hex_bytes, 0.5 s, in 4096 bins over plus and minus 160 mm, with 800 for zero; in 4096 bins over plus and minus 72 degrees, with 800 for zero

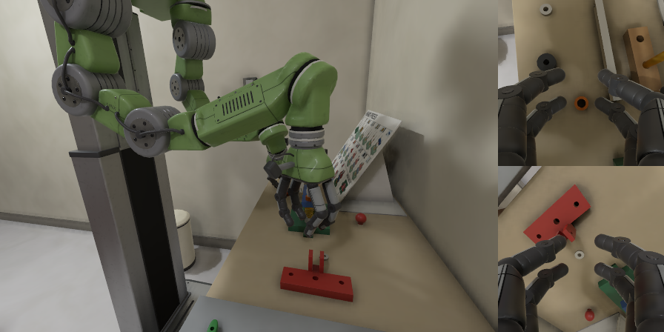R 96 236 400, 0 100 0, -59 0 81, 30, tips 18 -23 147, 18 23 147, -18 23 146, -18 -24 147. L 119 296 780, 25 82 52, 90 0 -43, 34, tips 19 25 147, 18 -25 147, -18 -25 147, -18 25 147. Base. Camera 345, -2 28 96, 100 6 0

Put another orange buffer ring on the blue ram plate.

8008007FA800800800C4480080080080080080080080080080080080075481C8BF800800800C2E8007CC8018008288018008348018007C97FF800800800
